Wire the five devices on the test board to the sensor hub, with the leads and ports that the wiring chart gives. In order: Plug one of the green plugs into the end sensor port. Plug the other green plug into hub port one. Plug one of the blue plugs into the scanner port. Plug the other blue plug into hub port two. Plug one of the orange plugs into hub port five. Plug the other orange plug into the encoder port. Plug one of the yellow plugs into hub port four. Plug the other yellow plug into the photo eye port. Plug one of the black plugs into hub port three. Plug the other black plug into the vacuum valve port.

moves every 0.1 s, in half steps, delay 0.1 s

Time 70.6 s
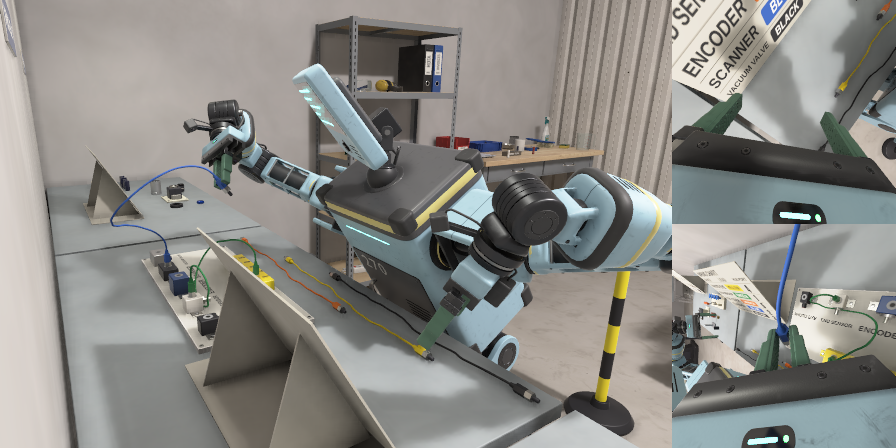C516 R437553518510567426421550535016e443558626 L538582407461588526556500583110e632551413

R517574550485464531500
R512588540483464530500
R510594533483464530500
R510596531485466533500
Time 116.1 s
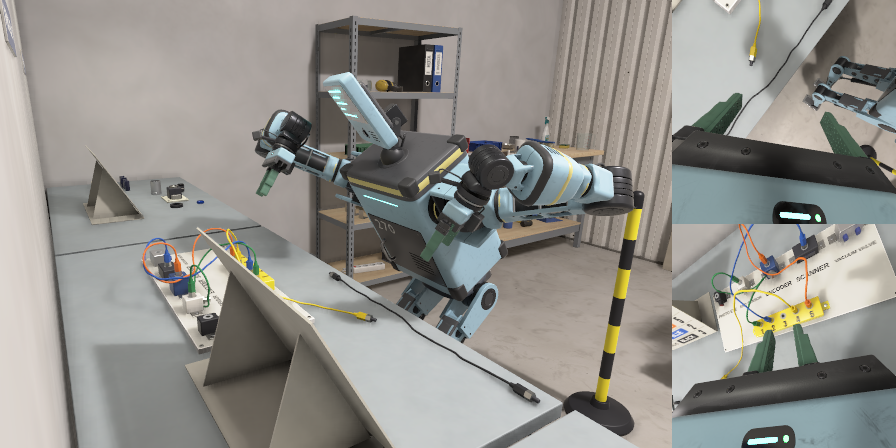C516 R451565566462584461463525589027e446540657 L555582495461588526555500583110e649550502

R562484447506526458500
R568494443506526458500
R568500445505526460500
R564500448505526461500
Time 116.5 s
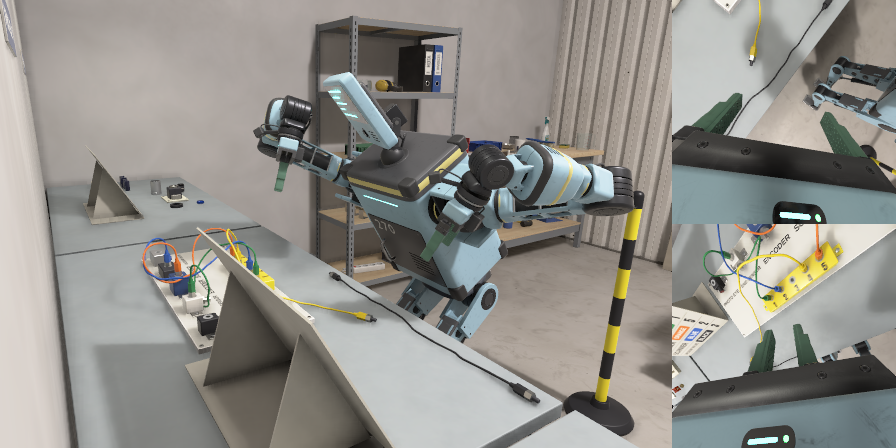C516 R465563554484594470490528595027e451537639 L555582495461588526555500583110e649550502

R558500454503522465500
R550500458503518472500
R534500469502512482500
R515500486
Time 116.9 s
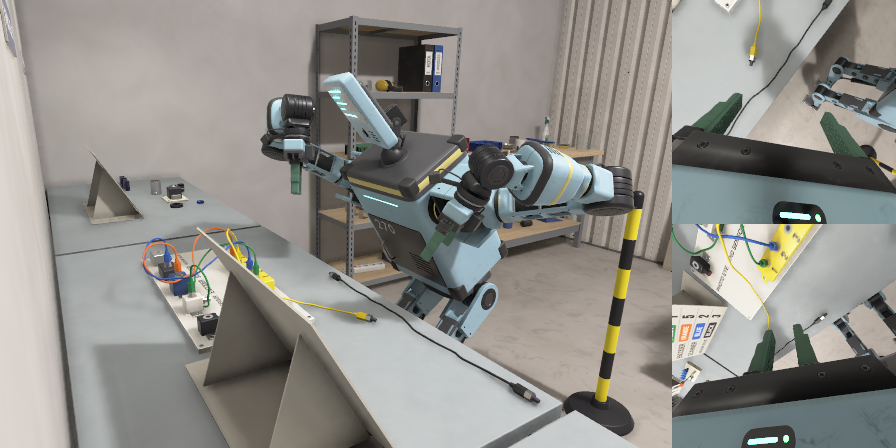C516 R476562545501597474510526596027e456538628 L555582495461588526555500583110e649550502

R503500499499500497500
hold
hold
hold
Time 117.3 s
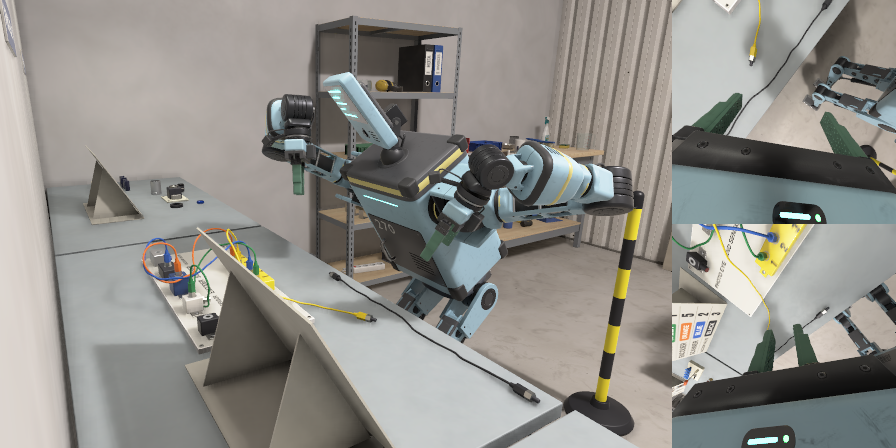C516 R477562544502596474510526596027e456538628 L555582495461588526555500583110e649550502

hold
B500503500
B500508500
B500514500
B500520500
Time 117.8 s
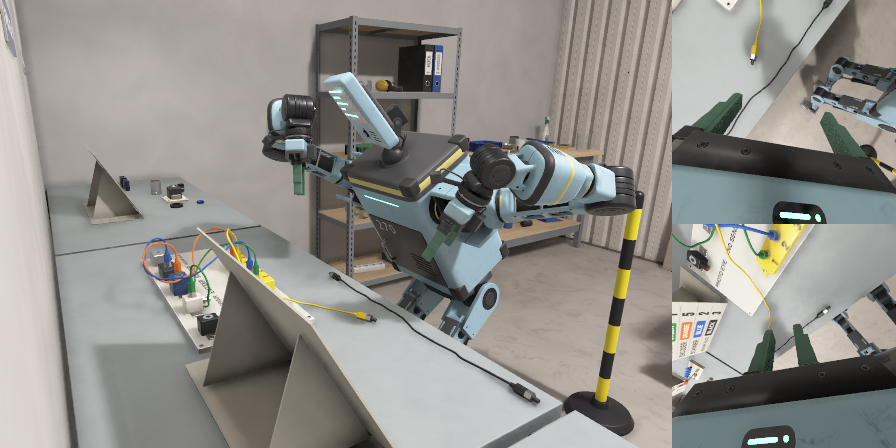C516 R478562542502596473510526596027e457538625 L556582493461588526555500583110e651550500

B500525500
B499528500
B499531500
B500533500
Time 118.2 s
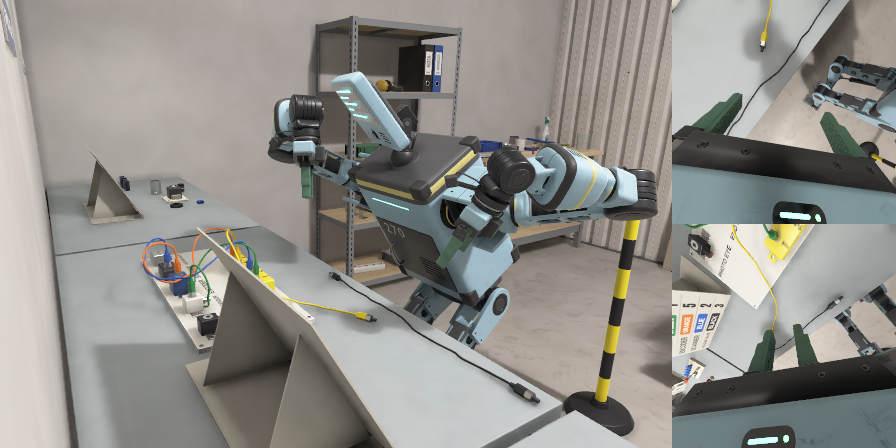C516 R485562532502596473510526596027e464538615 L563582482461588526555500583110e657550489

B500535500
B499535499
B499534499
B500532500
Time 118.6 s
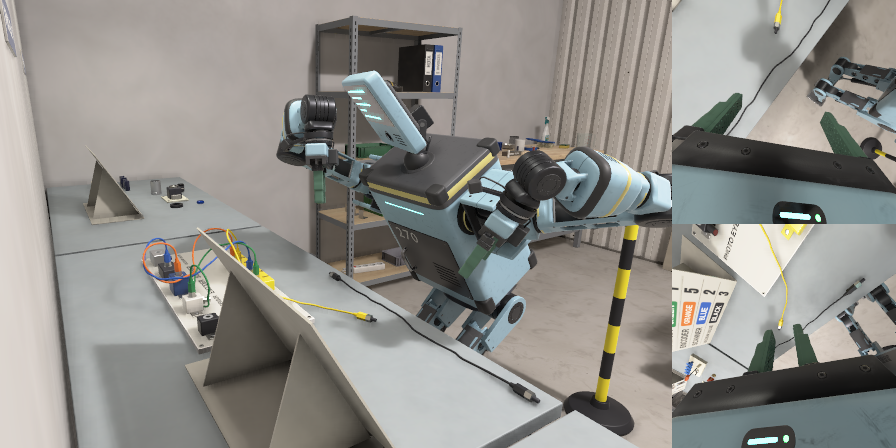C516 R493562518502596474510526596027e472538602 L571582469461588526555500583110e665550476

B500529500
B500525500
B499521500
B499517500
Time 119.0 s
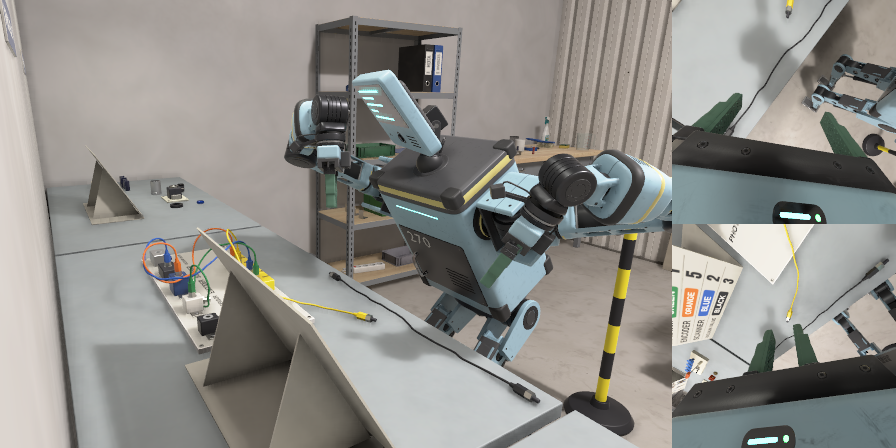C516 R499563508502596474510526596027e478538592 L577582459461588526555500583110e671550466

B500511500
B500505500
hold
hold
